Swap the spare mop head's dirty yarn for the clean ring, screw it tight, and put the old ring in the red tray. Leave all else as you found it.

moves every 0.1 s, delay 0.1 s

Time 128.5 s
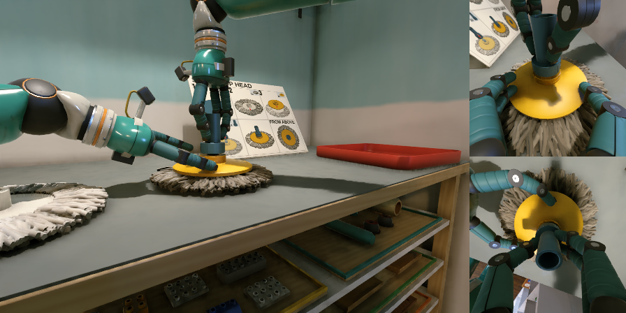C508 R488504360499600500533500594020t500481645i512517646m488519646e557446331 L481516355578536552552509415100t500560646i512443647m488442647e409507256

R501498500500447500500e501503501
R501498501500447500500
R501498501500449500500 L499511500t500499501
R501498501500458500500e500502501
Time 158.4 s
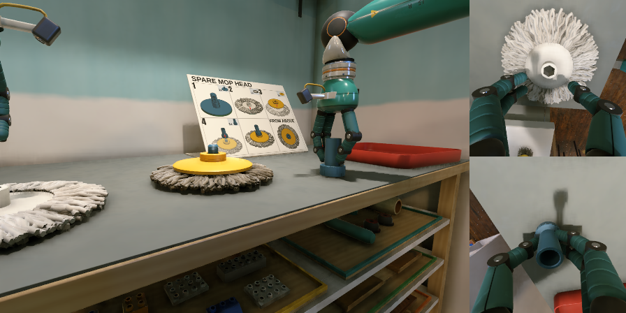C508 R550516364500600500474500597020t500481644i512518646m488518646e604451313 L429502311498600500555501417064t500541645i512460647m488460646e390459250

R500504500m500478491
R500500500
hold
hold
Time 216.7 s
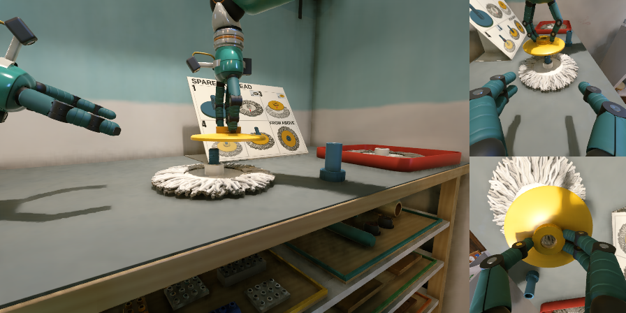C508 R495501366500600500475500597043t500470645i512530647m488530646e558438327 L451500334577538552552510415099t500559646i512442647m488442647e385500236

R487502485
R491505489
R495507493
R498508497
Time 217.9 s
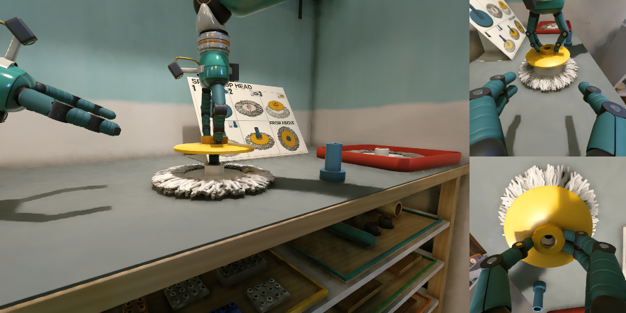C508 R490506360500600500475500597043t500470645i512530647m488530646e557439327 L451500334577538552552510415099t500559646i512442647m488442647e385500236

R500504500
R500504500
R500505500
R500505500
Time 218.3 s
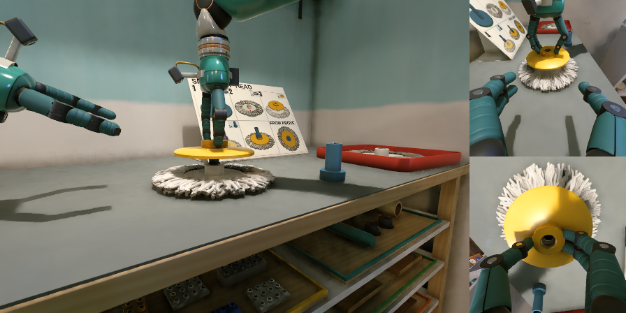C508 R490508360500600500475500597043t500470645i512530647m488530646e557439328 L451500334577538552552510415099t500559646i512442647m488442647e385500236

R500505500
R500504500
R500504500
R500505500
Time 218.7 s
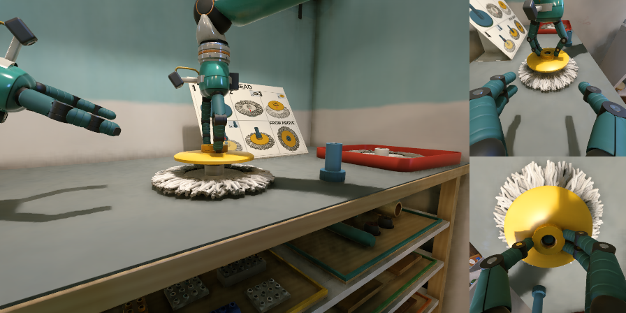C508 R490510360500600500475500597043t500470645i512530647m488530646e556440328 L451500334577538552552510415099t500559646i512442647m488442647e385500236

R500505500
R500504500
R500504500
R500504500
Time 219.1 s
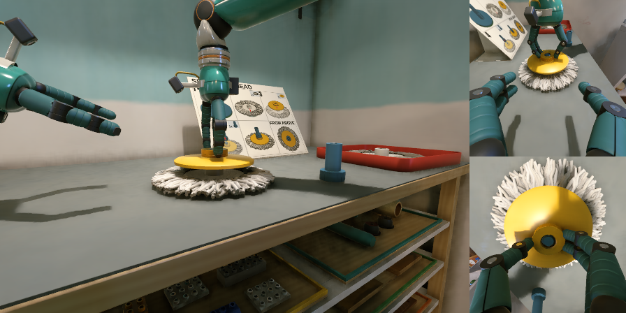C508 R490512360500600500475500597043t500470645i512530647m488530646e556440328 L451500334577538552552510415099t500559646i512442647m488442647e385500236

R500504500
R500505500
R500505500
R500503500
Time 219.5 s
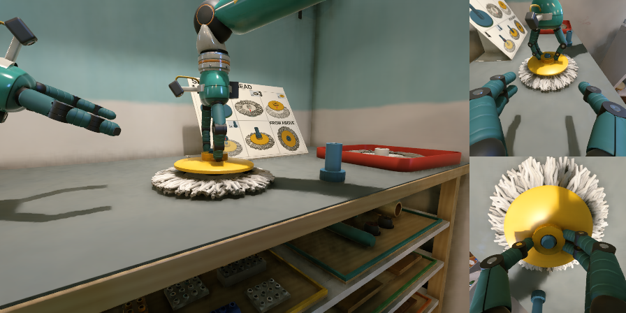C508 R490514360500600500475500597043t500470645i512530647m488530646e556441328 L451500334577538552552510415099t500559646i512442647m488442647e385500236

R500502500
R500503499
R500503499
R500502500
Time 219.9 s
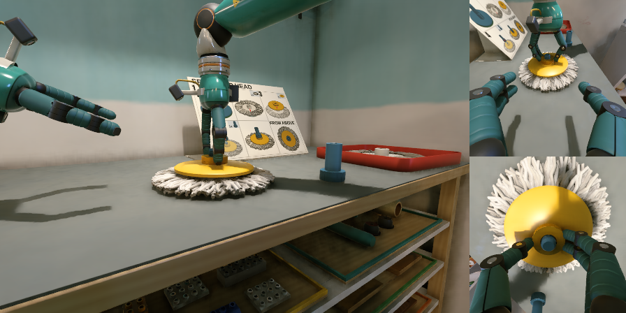C508 R490515360500600500475500597043t500470645i512530647m488530646e556441328 L451500334577538552552510415099t500559646i512442647m488442647e385500236

R500502500
R500503500
R500500500
hold
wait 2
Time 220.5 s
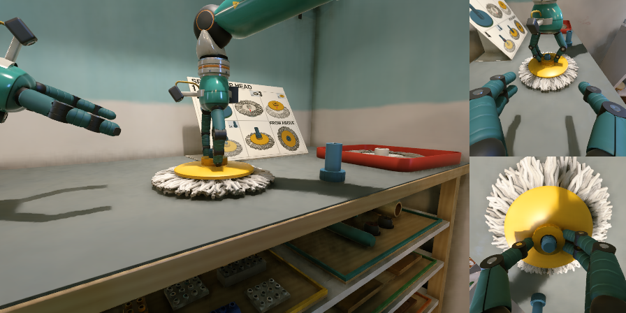C508 R490516360500600500475500597047t500468646i512532647m488532647e556441328 L451500334577538552552510415099t500559646i512442647m488442647e385500236

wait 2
Rt500516496i500487498m500486497
Rt500507499i500494499m500494499
Rt500499500i500501500m500501500
Rt500498500i500502500m500502500
Rt500497500i500503500m500503500
Rt500497500i500504500m500504500
Rt500493500i500507500m500507500
Rm500506500
Ri500504500
hold
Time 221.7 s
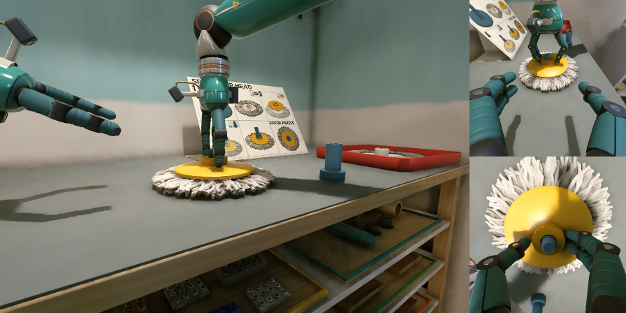C508 R490516360500600500475500597060t500461646i512538647m488538647e556441328 L451500334577538552552510415099t500559646i512442647m488442647e385500236

hold
hold
R500495500 L501500501
R500489500m500499500 L503501502
R500482500 L505501503
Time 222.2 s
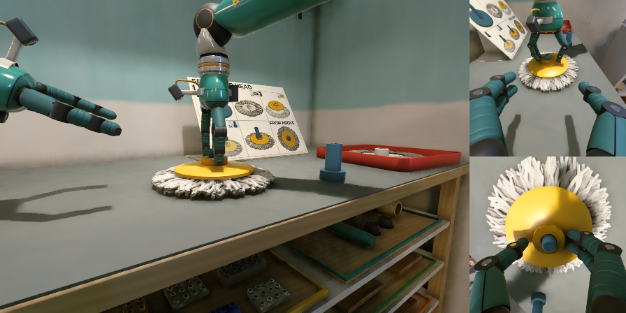C508 R490514360500600500475500597061t500460646i512539647m488539647e556441328 L452500335577538552552510415099t500559646i512442647m488442647e385500236

R500478500t500501500i500499500 L507501504
R503476500 L508502504
R507477500 L508502505
R514483501 L508502505
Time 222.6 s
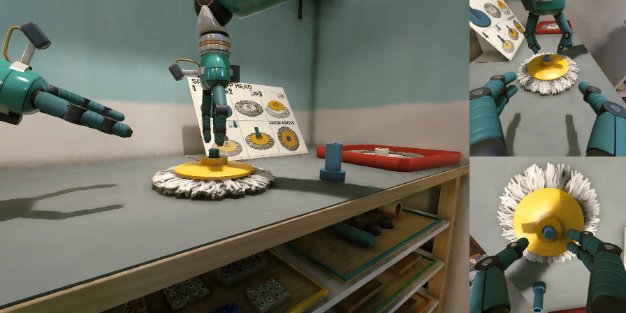C508 R491504360500600500475500597060t500461646i512538647m488538647e558437327 L455501337577538552552510415099t500559646i512442647m488442647e387500238

R522491502500499500500 L509502505
R528496503t500501500i500499500m500499500 L509502505
R530498503 L509502506
R530500503t500504500i500497500m500497500 L508502506
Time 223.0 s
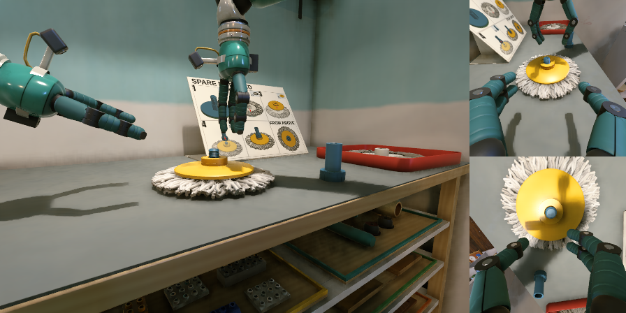C508 R502501361500600500475500597059t500461646i512538647m488538647e568437325 L459502339577538552552510415099t500559646i512442647m488442647e389500241

R530499503t500501500i500499500m500499500 L508502505
R530499502t500504500i500497500m500497500 L509503505
R531499502t500500499i500499500m500499500 L510503506
R531499502t500499500 L510504508
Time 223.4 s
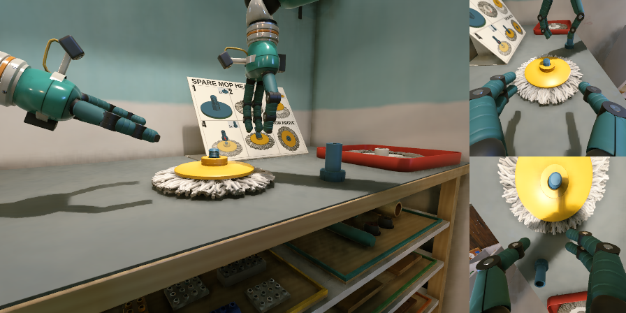C508 R514501362500600500474500597055t500464646i512536647m488536647e577439324 L462503341577538552552510415099t500559646i512442647m488442647e391500243

R530498502t500499500 L511505508
R530499502 L513506508
R530499502t500501500i500499500m500499500 L514507509
R531500503 L515507510
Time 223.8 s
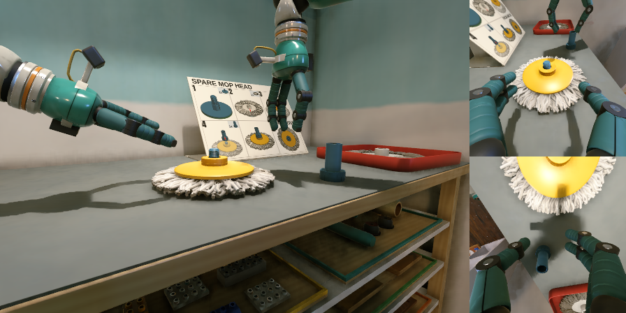C508 R529500363499600500475500597055t500463645i512535647m488536647e590443320 L468506345577538551552510415099t500559646i512442647m488442647e396501248

R531499503500499499500 L515507511
R531499502t500501500 L515508511
R530500502 L515508510
R527503502500500500500t500504499i500497499m500497499 L515508509
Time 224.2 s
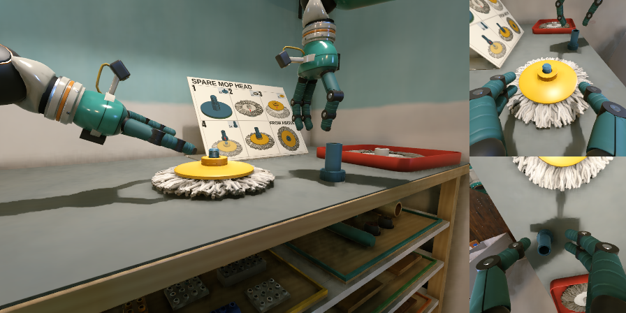C508 R542500364500600500474500596054t500464645i512535647m488535647e599447316 L475509350577538551552510415099t500559646i512442647m488442647e401502252

R523506502t500501500i500499500m500499500 L513509508
R516514501t500504500i500497500m500497500 L510510507
R508521501t500500501i500500501m500500501 L509510506
R503523500 L506510505
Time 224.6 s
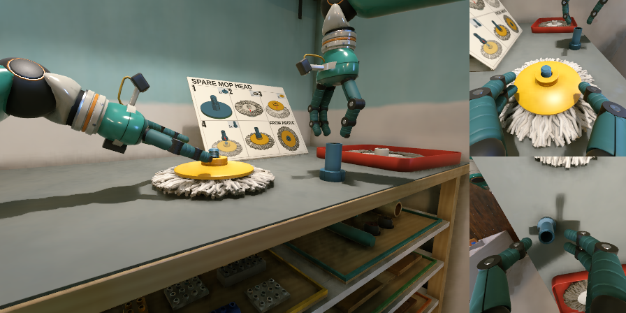C508 R550506364500600500474500596049t500467645i512533647m488533647e604451313 L480513353577538552552510415099t500559646i512442647m488442647e406504255

R501522500i500501500 L504508503
R500517500t500499500 L502506502
R500511500 L501504501
R500505500
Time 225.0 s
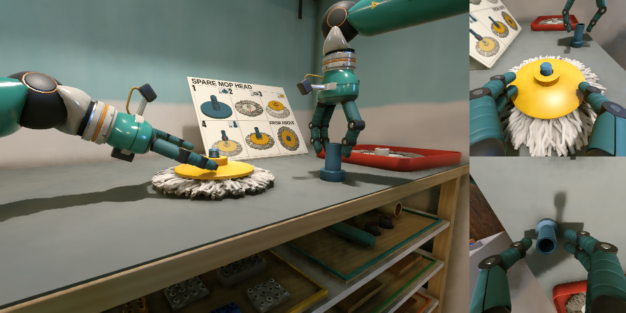C508 R550513364500600500474500596051t500466646i512533647m488534647e604452313 L481516354577538552552510415099t500559646i512442647m488442647e407505256

hold
R500500500
hold
L500500500
L500503500
L500506500
L501507500
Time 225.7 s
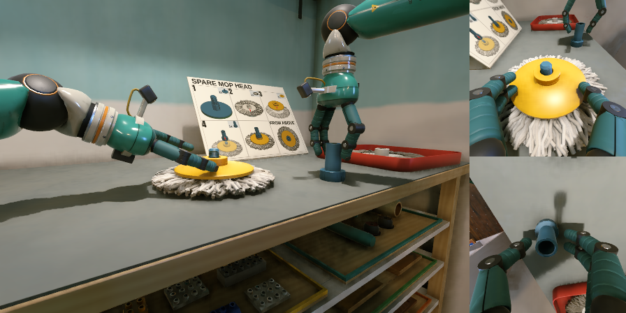C508 R550513364500600500474500596051t500466646i512534647m488534647e605452313 L481517354577538552552510415099t500559646i512442647m488442647e407505256

L500508500
L500509500500500500500
L500510500
L500511500t500501500
